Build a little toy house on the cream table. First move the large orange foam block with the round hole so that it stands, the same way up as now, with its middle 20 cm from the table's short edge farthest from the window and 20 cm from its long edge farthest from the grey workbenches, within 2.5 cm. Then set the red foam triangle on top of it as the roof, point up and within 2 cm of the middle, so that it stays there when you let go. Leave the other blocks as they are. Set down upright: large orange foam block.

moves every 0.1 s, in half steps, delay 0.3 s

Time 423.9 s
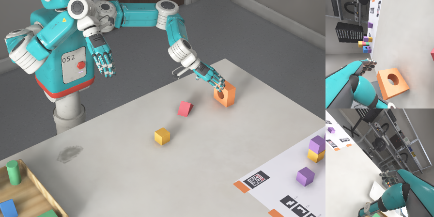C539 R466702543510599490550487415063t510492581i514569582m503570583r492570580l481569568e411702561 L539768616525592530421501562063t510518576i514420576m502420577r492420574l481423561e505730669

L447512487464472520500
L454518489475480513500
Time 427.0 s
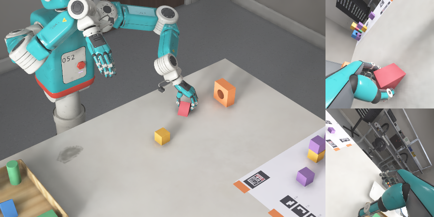C539 R466702543510599490550486415063t510492581i514569582m503570583r492570580l481569568e411702561 L523785610499600500407499537033t510493582i514450583m502450583r492451581l482450572e504736670

L507460505500496500500t500476493i500512497m501508498r500504499l500502500
L523442512499482498500t499478494i500513497m501509498r500504499
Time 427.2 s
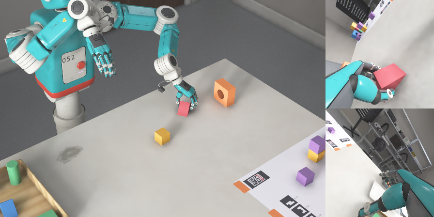C539 R466702543510599490550486415063t510492581i514569582m503570583r492570580l481569568e411702561 L523785610499600500407499537031t511491582i514450583m502450583r492451581l482453572e504736670

L545440520502462499500
L562444524502448499500t499477493e509480482
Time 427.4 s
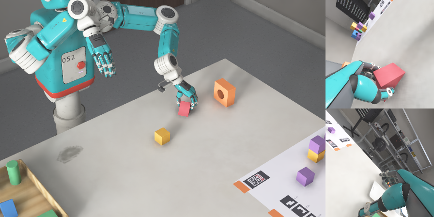C539 R466702543510599490550486415063t510492581i514569582m503570583r492570580l481569568e411702561 L523783610499600500407499537030t511489582i514449583m502450583r492451581l482454572e504735670

L570450527500444500500e509486474
L573454531500442500500
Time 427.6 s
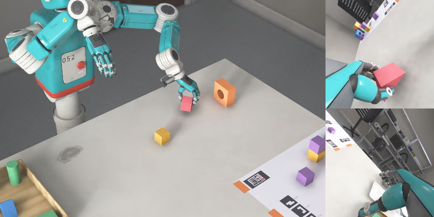C539 R466702543510599490550486415063t510492581i514569582m503570583r492570580l481569568e411702561 L527776612500600500404500528030t511490582i514450583m503450583r491451581l482455572e504733671

L571460532500442500500
L570464530500444497500
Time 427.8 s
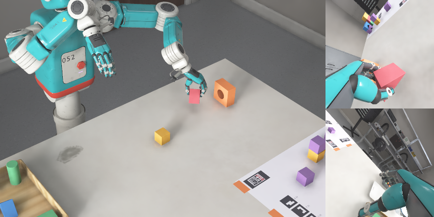C539 R466702543510599490550486415063t510492581i514569582m503570583r492570580l481569568e411702561 L534771614500600500400500509030t511490582i514450583m503450583r491451581l482455572e505731669

L568470529502448499500
L553486523500456500500
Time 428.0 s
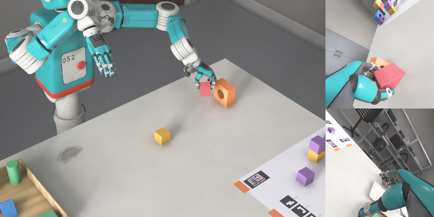C539 R466702543510599490550486415063t510492581i514569582m503570583r492570580l481569568e411702561 L542766618499600500401499487030t510490582i514450583m503450583r491451581l482455572e506730666

L528510515500466500500
L509518508500478497500
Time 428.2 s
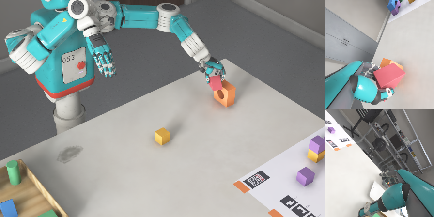C539 R466702543510599490550486415063t510492581i514569582m503570583r492570580l481569568e411702561 L550763621500600500405500467030t510490582i514450583m503450583r491451581l482455572e506730661

hold
hold
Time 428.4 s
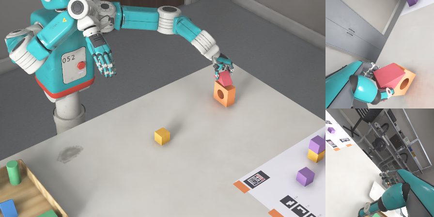C539 R466702543510599490550486415063t510492581i514569582m503570583r492570580l481569568e411702561 L556762623499600499412499453030t510490582i514450583m503450583r491451581l482455572e507730658

hold
L496508501
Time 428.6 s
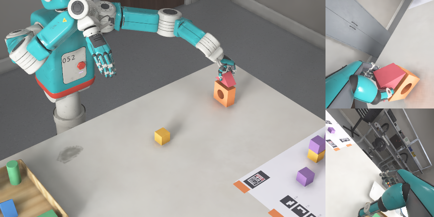C539 R466702543510599490550486415063t510492581i514569582m503570583r492570580l481569568e411702561 L557764624500600500415500448030t510490582i514450583m503450583r491451581l482455572e507731657

L496514501
L496512501
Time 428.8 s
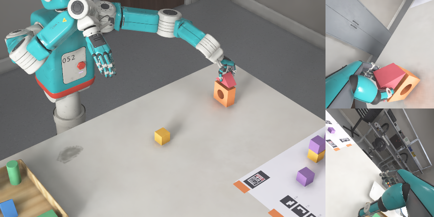C539 R466702543510599490550486415063t510492581i514569582m503570583r492570580l481569568e411702561 L557764624500600500415500448030t510490582i514450583m503450583r491451581l482455572e507731657

L496508501
hold
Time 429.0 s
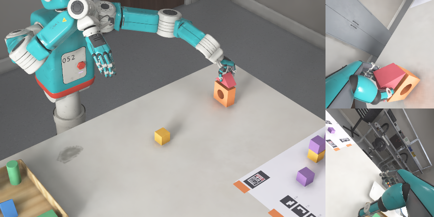C539 R466702543510599490550486415063t510492581i514569582m503570583r492570580l481569568e411702561 L557766624500600500415500448030t510490582i514450583m503450583r491451581l482455572e507731657

hold
hold
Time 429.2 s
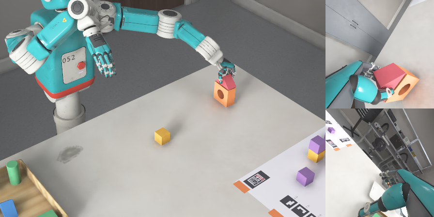C539 R466702543510599490550486415063t510492581i514569582m503570583r492570580l481569568e411702561 L557767624500600500415500448030t510490582i514450583m503450583r491451581l482455572e507732657

Lt500488498i500506499m500504499r501502500
L496500501t501500500i500501500m500501500r500501500
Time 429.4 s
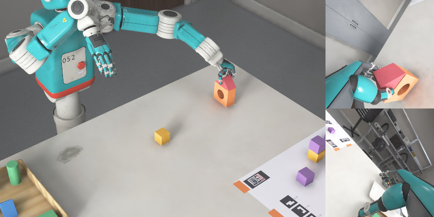C539 R466702543510599490550486415063t510492581i514569582m503570583r492570580l481569568e411702561 L557767624500600500415500448031t510490582i514450583m503450583r492451581l482455572e507732657

Lt500502500i500498500m500498500r500498500l500498500
L496498501t500504500i500496500m500496500r500496500l500495500
L496494501t499509500i500489500m500489500r500488500l500488500
L496488501t499515499i500486500m500484499r500483500l499481497
L496474501t500511500i500488500r500487499l500484496
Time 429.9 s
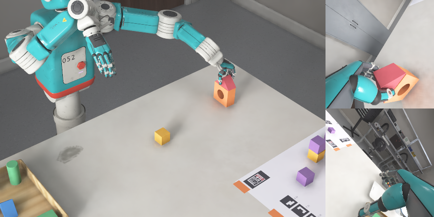C539 R466702543510599490550486415063t510492581i514569582m503570583r492570580l481569568e411702561 L557767624500600500415500448034t511492582i514448583m503449583r491450581l482454572e507732657

L496458501m500493500
L496438501i500499500m500498500
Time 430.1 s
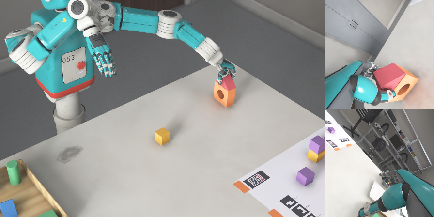C539 R466702543510599490550487415063t510492581i514569582m503570583r492570580l481569568e411702561 L557767624500600500415500448045t510497582i514442583m503443583r491443581l482446573e507732657

L496424501t500499500
L496424501
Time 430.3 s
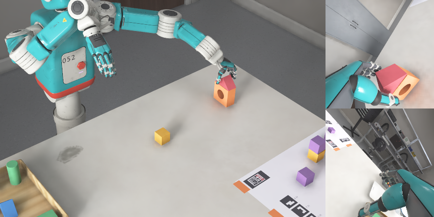C539 R466702543510599490550486415063t510492581i514569582m503570583r492570580l481569568e411702561 L557764624500600500415500448063t510506582i514433583m503434582r491434580l481435570e507730657

L496432501
L494446502
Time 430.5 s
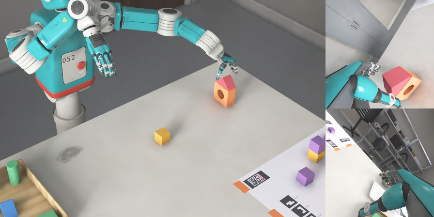C539 R466702543510599490550486415063t510492581i514569582m503570583r492570580l481569568e411702561 L557757624500600500415500448063t510506582i514433583m503433583r491433580l482434569e507728656

L495460504
L497478503
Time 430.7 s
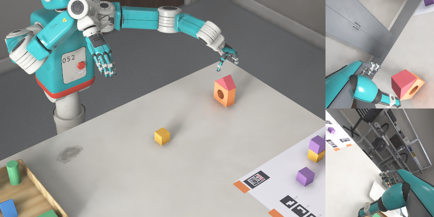C539 R466702543510599490550486415063t510492581i514569582m503570583r492570580l481569568e411702561 L557749623500600500415500448062t510505582i514433583m503433583r491433580l482434569e507725655

hold
hold
